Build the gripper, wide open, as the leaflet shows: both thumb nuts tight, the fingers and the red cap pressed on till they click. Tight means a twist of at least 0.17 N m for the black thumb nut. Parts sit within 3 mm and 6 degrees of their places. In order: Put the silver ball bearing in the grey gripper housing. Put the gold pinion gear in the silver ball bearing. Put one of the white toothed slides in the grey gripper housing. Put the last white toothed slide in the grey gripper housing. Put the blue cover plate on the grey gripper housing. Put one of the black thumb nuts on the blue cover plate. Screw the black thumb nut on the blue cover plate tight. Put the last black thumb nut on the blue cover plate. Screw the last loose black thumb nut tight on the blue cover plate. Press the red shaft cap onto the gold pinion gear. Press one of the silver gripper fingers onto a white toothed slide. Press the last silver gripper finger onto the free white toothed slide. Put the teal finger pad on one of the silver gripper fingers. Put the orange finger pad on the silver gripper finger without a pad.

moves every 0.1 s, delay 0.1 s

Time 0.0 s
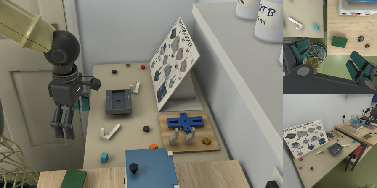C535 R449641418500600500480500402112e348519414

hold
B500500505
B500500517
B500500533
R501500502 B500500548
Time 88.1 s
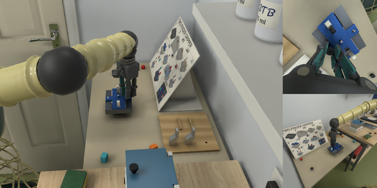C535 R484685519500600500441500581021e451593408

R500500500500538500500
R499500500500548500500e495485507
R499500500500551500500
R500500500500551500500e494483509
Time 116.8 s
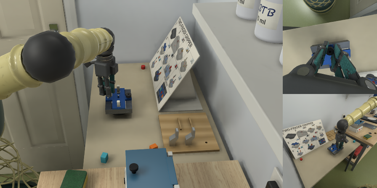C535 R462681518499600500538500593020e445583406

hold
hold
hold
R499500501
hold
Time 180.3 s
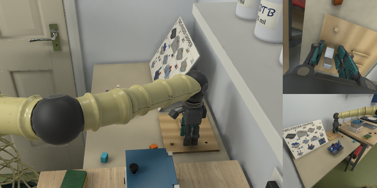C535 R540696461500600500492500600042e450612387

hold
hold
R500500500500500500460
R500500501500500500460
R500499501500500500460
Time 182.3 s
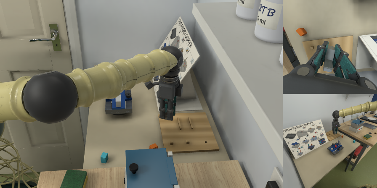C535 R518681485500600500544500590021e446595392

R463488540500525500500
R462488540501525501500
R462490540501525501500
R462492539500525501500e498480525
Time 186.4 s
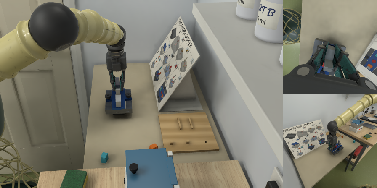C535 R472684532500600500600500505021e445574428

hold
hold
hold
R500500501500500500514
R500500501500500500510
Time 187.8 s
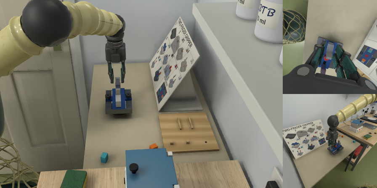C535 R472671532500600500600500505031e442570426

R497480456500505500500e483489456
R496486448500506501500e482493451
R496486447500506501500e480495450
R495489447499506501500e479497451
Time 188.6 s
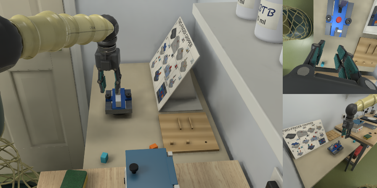C535 R468660487500600500599500488041e422566381

R496501447500506500500e476511454
R497513451499505500500e480515459
R498526455499504500500e486519466
R498536459499504500500e489522469
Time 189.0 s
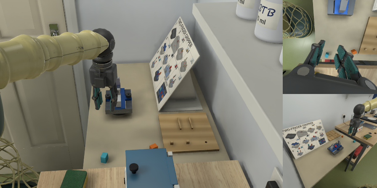C535 R466663467500600501598500481041e414571366

R496540461499504500500e491523472
R496540463499504500500e491525473
R497538464499504500500
R497532472500504500500
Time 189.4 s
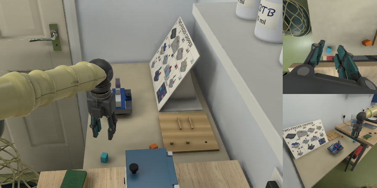C535 R465683448500600500597500474041e408584350

R498524482
R499517491499501500500
R499512498
R499506501
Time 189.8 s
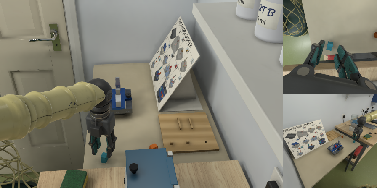C535 R464691442500600500596500472041e407588346

hold
hold
R500499500
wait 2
R500509501500499500500e505506500
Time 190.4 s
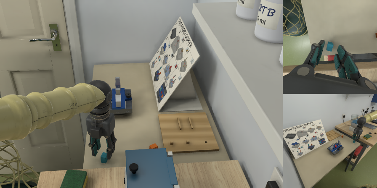C535 R464692442500600500596500471041e407588347

R500517502e509508503
R500519502500499500500e508506503
R499515502
R499508501
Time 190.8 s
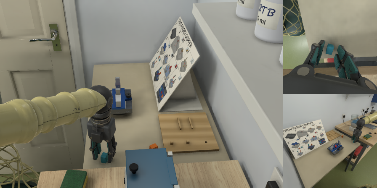C535 R464698443500600500596500473041e411591348

hold
hold
R500499500500500500460
hold
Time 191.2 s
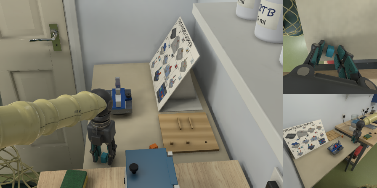C535 R464700443500600500596500473041e411591348

hold
hold
hold
hold
R500495501
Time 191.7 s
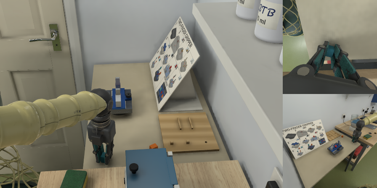C535 R464700443500600500596500473018e411591348

R500489503500501500500
R500482508500503500500
R501476514500505500500e501487509
R503467522500508500500e503481515
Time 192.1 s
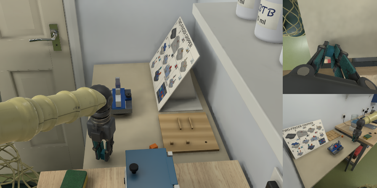C535 R464695444500600500596500471018e410588349

R504460528500511500500e504476520
R503456529500512500500e502473522
R503455529500512500500e501473522
R502455529500512500500e500474523
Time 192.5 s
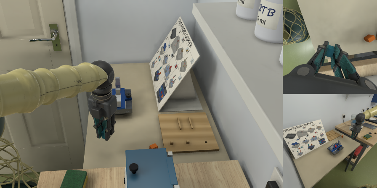C535 R466676457500600500589500455018e411575359

R502457529500512501500e500474525
R503466533500514501500e504475530
R504476538500515500500e508476535
R504489542500517500500e512478540
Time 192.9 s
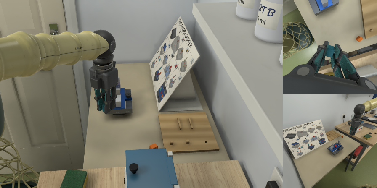C535 R467659471500600500578500437018e413564373

R503498544501518500500e514481543
R504501545501518500500e514484545
R505500544500518499500e512485545
R505500544500518499500e510487545
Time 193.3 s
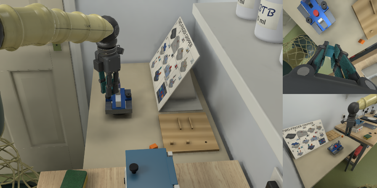C535 R469658488499600500561500421018e418557388

R504500544501519500500e509488545
R504503544501519500500e508490546
R504505544501518499500e507492547
R503506543501518499500e506494546
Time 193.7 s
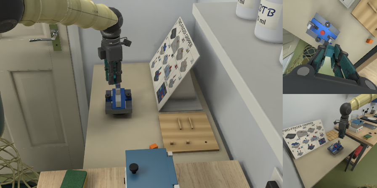C535 R471658510499600499532500405018e423551414

R503505541501517500500e505495544
R502506534500514500500e504498537
R502508525500511499500
R501509513501506499500
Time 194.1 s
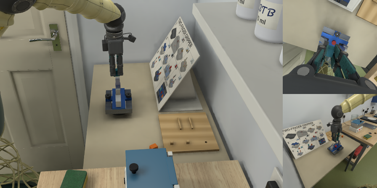C535 R472661525499600499511499401018e425550429

R500509504
R500506501
hold
R500500500
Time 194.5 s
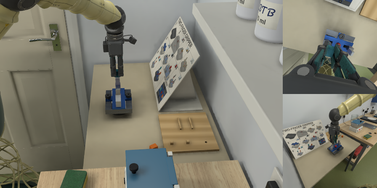C535 R473664529500600500506500400018e426550433

hold
hold
hold
R500500500
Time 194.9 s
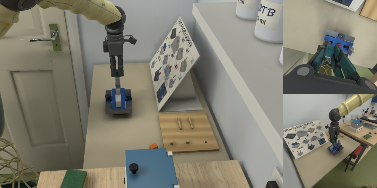C535 R473664529500600500506500400018e426550433

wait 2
R500501500
R499503501
R499505502
R499505501
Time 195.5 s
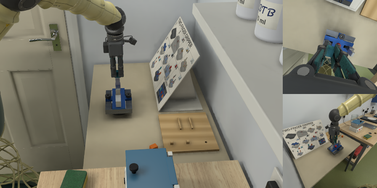C535 R473666529500600500506500400018e426551434

R500505500
R500505500
R500505501
R499505501
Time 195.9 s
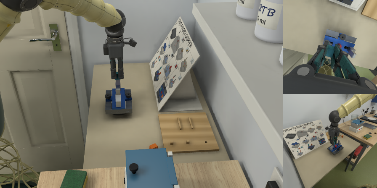C535 R473668529500600500506500400018e427551435

R499503500
hold
hold
hold
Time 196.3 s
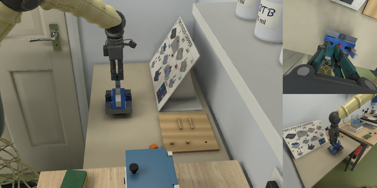C535 R473669529500600500506500400018e427551435

R500503500
R499507500e504504500
R499508501
R500506501
R500504501
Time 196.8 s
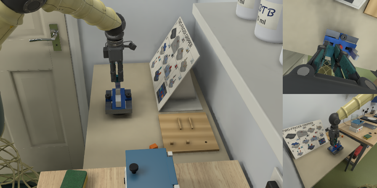C535 R472671529500600500506500400018e428553435

R500502501
R500501500
hold
hold
R500501501500500500514
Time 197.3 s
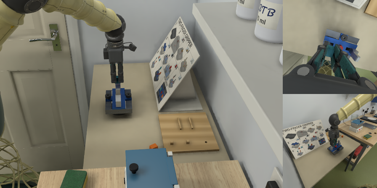C535 R472672529500600500506500400018e428553436

R500501501500500500511
hold
R500500500
hold
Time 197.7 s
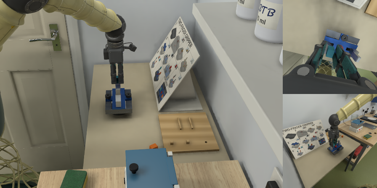C535 R472673529500600500506500400030e428553436

hold
R500490500
R500481498500500500505
R505481486500498500500e496497481
R512486472500495500500e500502469
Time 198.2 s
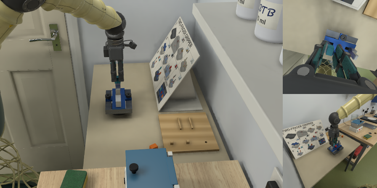C535 R473667528500600500506500400034e427551432

R519491461500493501497e501506462
R522493455500492501500e500508460
R523494454500492500500e500509459
R523495453499491499500e499510460
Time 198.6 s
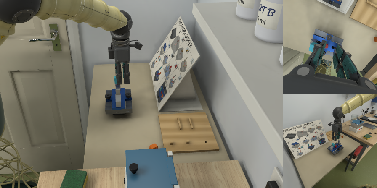C535 R481663511500600501517501401032e427554414

R523498454499491500500e499512463
R523499455499492500500e498513465
R523499454500492500500e497513465
R523501454500492500500e497513467
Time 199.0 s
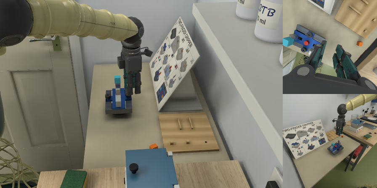C535 R491662490500600500530500405032e426560397

R522511456499493500500e501516472
R519523461499493500500e504519476
R517532465499493499500e506521480
R516536467499494499500e507522483
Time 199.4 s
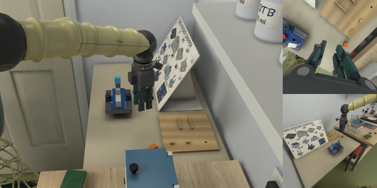C535 R499667473499600501540501408032e426566388

R515536469500495500500e508522485
R514534471500495500500e507521485
R511529477500495499500e505517489
R507523484500497499500e504513493
